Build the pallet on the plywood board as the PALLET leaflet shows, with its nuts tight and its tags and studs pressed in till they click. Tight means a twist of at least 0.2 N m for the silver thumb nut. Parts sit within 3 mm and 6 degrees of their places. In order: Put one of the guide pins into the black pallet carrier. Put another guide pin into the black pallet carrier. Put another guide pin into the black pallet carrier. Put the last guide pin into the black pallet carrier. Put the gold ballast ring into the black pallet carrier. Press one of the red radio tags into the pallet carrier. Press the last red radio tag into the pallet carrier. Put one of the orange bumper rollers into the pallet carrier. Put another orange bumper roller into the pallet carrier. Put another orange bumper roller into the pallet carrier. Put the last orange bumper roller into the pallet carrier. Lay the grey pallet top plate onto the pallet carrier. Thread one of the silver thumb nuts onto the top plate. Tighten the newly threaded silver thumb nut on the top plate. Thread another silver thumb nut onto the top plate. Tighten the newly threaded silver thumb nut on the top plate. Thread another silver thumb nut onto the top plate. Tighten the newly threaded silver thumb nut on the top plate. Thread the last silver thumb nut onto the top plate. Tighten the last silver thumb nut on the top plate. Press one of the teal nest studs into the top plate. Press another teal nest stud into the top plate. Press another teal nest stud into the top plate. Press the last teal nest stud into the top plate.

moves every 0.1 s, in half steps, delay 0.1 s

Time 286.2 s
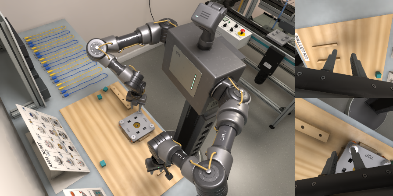C552 R495792462500600500599500483035e446692481 L527777356500600500404500473035e559680313

R391498556500464500505e467490662
R395500554500464500500e481488650
R394500552500464500500e494484636
R396500549500464500500e505498629
R396498551500464502500e511502616
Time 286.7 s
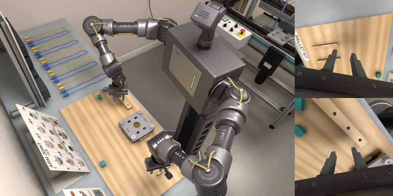C552 R468792475501600500599499514040e441690519 L527776356500600500404500473035e559680313

R393498554500464502500e513492593 Le500502500
R397504553500464502503e514486571
R398508549500464500500e512488555 Le500500500
R419518540500470500500e509506537 Le500502500
R451534523500482502500e507530519
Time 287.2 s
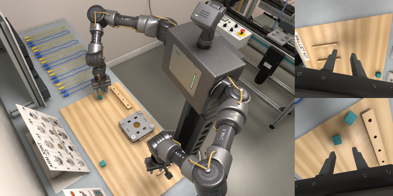C552 R442794488501600500590499543043e444688537 L527777356500600500404500473035e559680313

R481534509e503532506
R496520503e503522504
Re502510502
hold
hold
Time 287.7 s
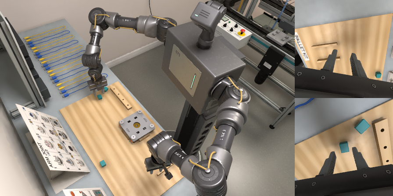C552 R440798489500600500589500546043e445693538 L526776356500600500404500473035e559680313

R500518502500502500500
R500536502500504500500
R500546502
R500542502
R500526500
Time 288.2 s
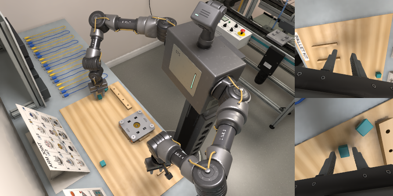C552 R440806489500600500590500544043e445697537 L526776356500600500404500473035e559680313

hold
R502500500
R502498500500500500460
R500500500500500500460
R500500500500500500462
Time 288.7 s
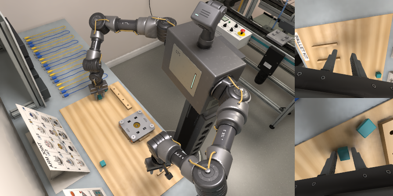C552 R440808489500600500590500544031e445699536 L527776356500600500404500473035e559680313

hold
hold
hold
R500480500
R502458500e497468510
R503426495498496498500e498450514
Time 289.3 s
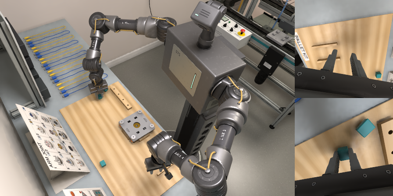C552 R440804489499600500590500544024e445696537 L526776356500600500404500473035e559680313

R511410490500490498500
R521424481500480500500
R534454469502468500500
R539482462502462500500
R537494460500460500500
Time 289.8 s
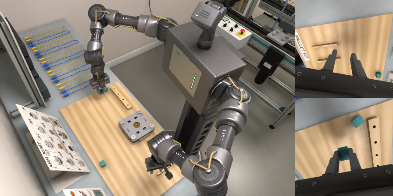C552 R446789484500600500579500561024e444688535 L527776356500600500404500473035e559680313

R539500460500462498500
R539500462500462498500
R541498462500460500500e491496449
R539498462500460500500
R539498460500462500500
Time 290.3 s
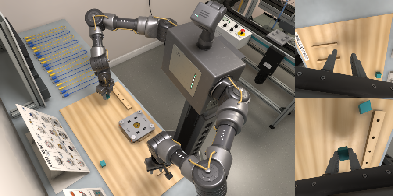C552 R456789474500600500553500585024e441687523 L527776356500600500404500473035e559680313

R539500462500462500500
R541500462498460500500
R539500462498460500500
R539500462500462500500
R539500462500462500500
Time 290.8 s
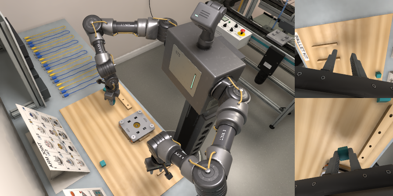C552 R466789464500600500521500598024e441689510 L526776356500600500404500473035e559680313

R539500462500462500500e505498437
R541500462500460500500
R541498462500460500500
R539498462500462500500
R539500462500462500500
